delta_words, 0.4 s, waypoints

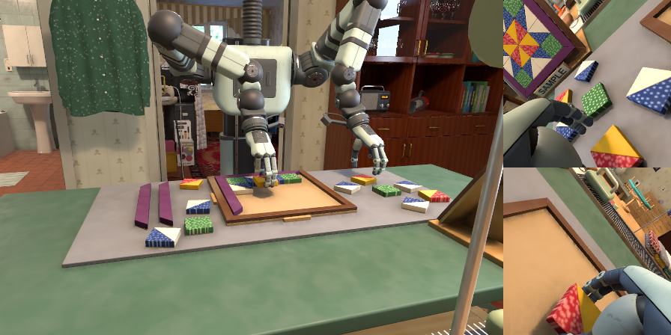R 36 246 753, 1 100 0, 25 0 -97, 45, tips 14 11 104, 20 68 105, 6 68 105, -9 36 47. L 318 245 865, -1 100 0, -55 0 83, 59, tips 12 -4 104, 20 -75 105, 5 -75 105, -8 -34 55. Base. Camera 297, 0 28 96, 100 -1 0

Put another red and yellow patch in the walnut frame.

R left 3 down 8 away 1 tipnear 1 ccw 1 close 14t501518497i499490499m500490498r500500500 L down 11 away 1 tipaway 0 open 1t500500500i500499500m500500500r500500500 B500500500
